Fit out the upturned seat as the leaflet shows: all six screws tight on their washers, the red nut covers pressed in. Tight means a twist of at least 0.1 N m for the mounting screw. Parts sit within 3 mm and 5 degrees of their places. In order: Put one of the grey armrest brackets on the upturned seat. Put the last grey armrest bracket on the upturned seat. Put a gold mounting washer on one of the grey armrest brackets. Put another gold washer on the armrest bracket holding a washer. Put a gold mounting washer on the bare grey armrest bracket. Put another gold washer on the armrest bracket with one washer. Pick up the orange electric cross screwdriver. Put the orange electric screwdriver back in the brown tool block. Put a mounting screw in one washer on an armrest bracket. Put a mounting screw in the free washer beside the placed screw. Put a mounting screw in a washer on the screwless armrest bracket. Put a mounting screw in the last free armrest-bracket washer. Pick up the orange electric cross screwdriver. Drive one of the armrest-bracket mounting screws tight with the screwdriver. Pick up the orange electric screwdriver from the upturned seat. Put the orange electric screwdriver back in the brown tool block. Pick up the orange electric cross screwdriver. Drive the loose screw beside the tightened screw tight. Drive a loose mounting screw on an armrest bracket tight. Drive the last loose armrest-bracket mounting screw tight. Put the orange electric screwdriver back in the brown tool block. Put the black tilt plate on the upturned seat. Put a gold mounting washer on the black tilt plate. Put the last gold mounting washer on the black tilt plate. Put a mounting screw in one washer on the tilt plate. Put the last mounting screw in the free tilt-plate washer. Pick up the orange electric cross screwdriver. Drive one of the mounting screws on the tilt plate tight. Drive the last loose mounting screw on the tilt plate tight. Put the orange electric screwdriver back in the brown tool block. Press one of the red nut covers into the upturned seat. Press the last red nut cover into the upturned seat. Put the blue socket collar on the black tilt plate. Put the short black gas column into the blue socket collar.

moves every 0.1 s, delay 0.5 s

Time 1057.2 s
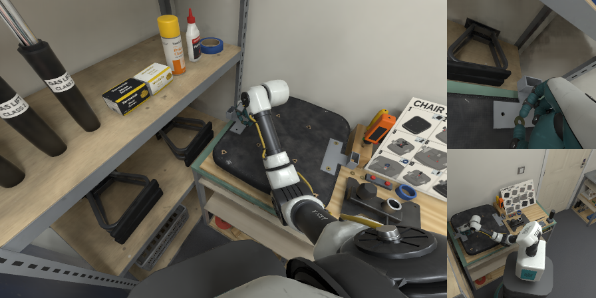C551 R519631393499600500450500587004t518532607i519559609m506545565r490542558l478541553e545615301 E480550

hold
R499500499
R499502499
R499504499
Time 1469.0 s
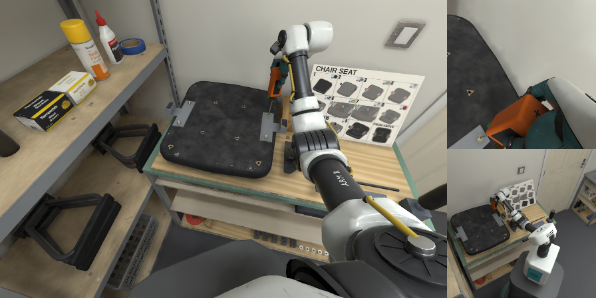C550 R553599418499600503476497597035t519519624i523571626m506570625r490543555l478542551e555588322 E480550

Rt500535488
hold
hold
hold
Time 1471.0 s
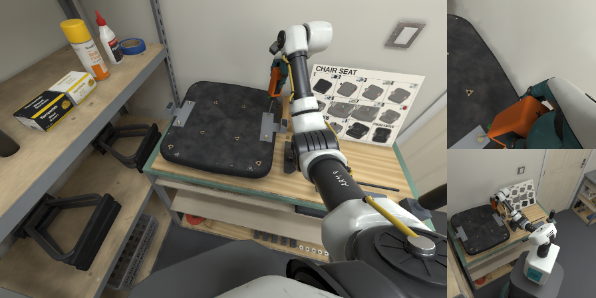C550 R553599418499600503479497598035t514519624i523570626m506570625r490543555l478542551e555588322 E480550

hold
R499498498500503500500
R499498498500505500500
R499498498500504499500
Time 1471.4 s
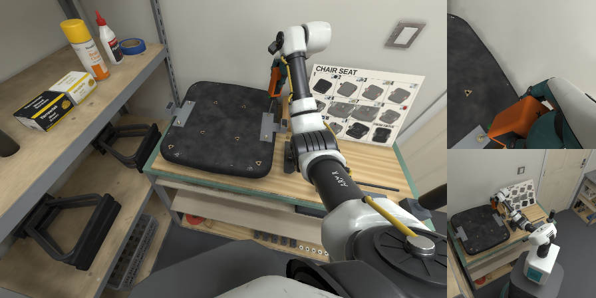C550 R553599417499600503481497598035t514519624i523570626m506570625r490543555l478542551e554589322 E480550

hold
hold
hold
hold
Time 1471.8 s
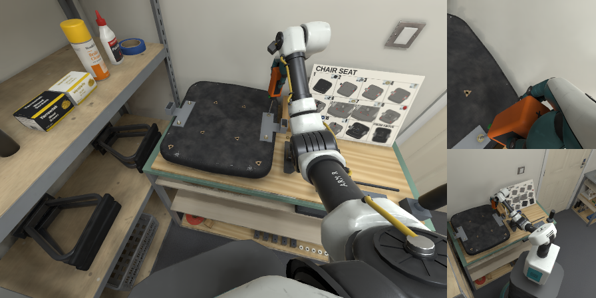C550 R553599417499600503484497599035t514519624i523570626m506570625r490543555l478542551e554589322 E480550

R500498499500501500500
R500498499500503500500t504535489i498482495
R499498498500505500500
R499498498500504500500
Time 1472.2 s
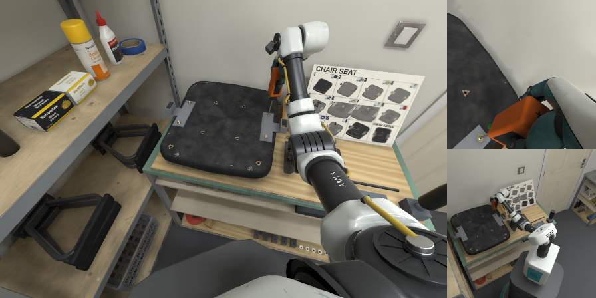C550 R553599417500600503486497599035t514519624i523570626m506570625r490543555l478542551e553590322 E480550

hold
hold
hold
hold
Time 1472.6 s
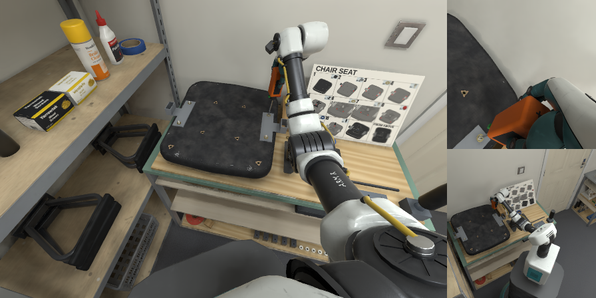C550 R553599417500600503489497599035t515519624i523570626m506570625r490543555l478542551e553589322 E480550

hold
hold
hold
hold
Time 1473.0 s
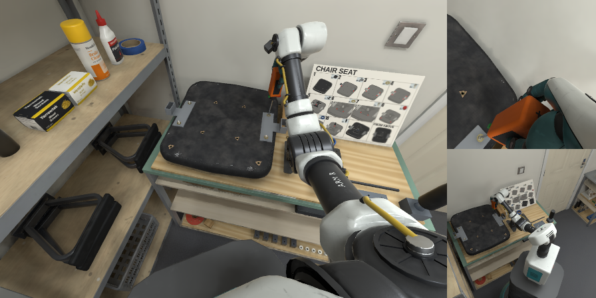C550 R553599417500600503492497600036t515519624i523570626m506570625r490543555l478542551e553590322 E480550

hold
hold
hold
hold
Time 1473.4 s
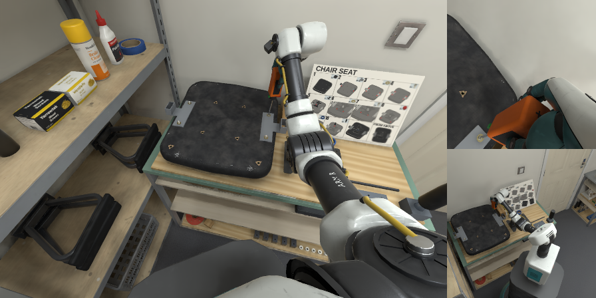C550 R553599417500600503491497600036t515519624i523570626m506570625r490543555l478542551e552590322 E480550

hold
hold
hold
hold
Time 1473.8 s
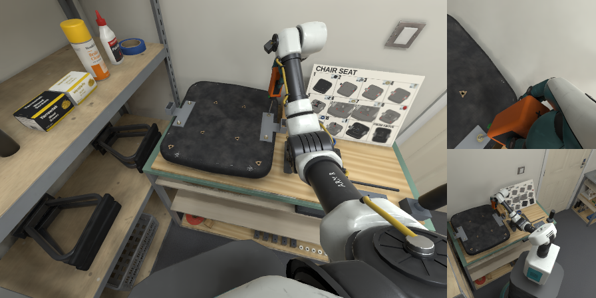C550 R553599417500600503491497600036t515519624i523570626m506570625r490543555l478542551e552590322 E480550

hold
hold
hold
hold
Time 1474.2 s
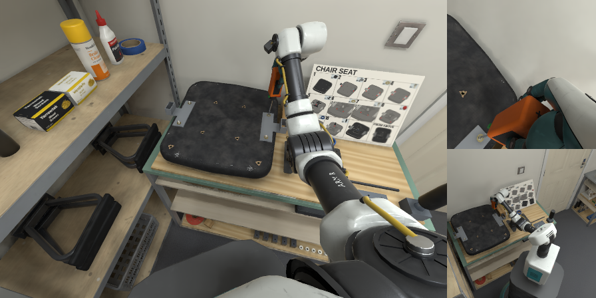C550 R553599417500600503491497600036t515519624i523570626m506570625r490543555l478542551e552590322 E480550

hold
hold
hold
hold
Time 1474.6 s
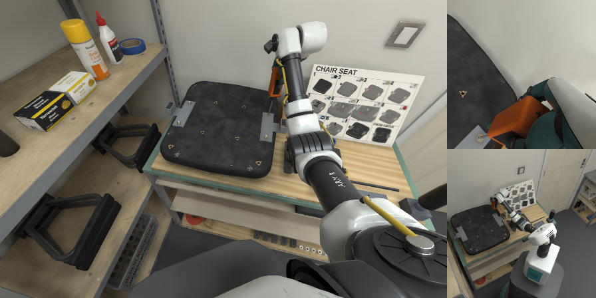C550 R553599417500600503491497600036t515519624i523570626m506570625r490543555l478542551e552590322 E480550

hold
hold
hold
hold
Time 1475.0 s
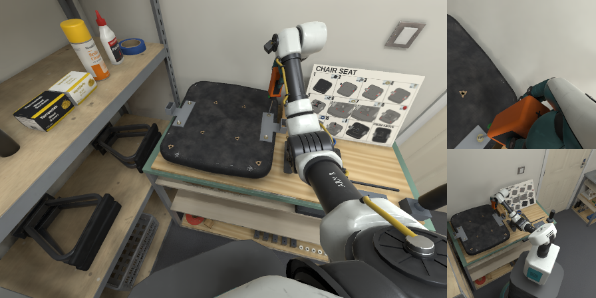C550 R553599417500600503491497600036t515519624i523570626m506570625r490543555l478542551e552590322 E480550

hold
hold
hold
hold
